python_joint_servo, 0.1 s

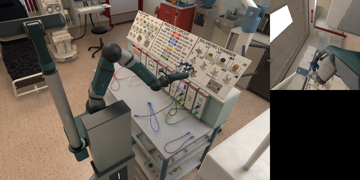R joints 105 15 127 -70 110, -67 -571 1414, 36 -82 44, -90 -44 -8, 2, tips 18 33 107, 20 55 108, 6 45 62. Torso joints 772. Base. Camera -676 203 1978, 65 -42 -64, -54 -84 0
arm.servo_j([1.835, 0.253, 2.220, -1.216, 1.921])
arm.gripper.move(0.002)
arm.move_thumb(0.018, 0.033, 0.107)
arm.move_index(0.020, 0.055, 0.108)
arm.move_middle(0.006, 0.045, 0.062)
torso.move(0.772)
base.move(0.000, 0.000, 0.000)

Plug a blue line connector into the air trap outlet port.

arm.servo_j([1.834, 0.134, 2.186, -1.067, 1.921])
arm.gripper.move(0.000)
arm.move_thumb(0.019, 0.040, 0.103)
arm.move_index(0.021, 0.044, 0.101)
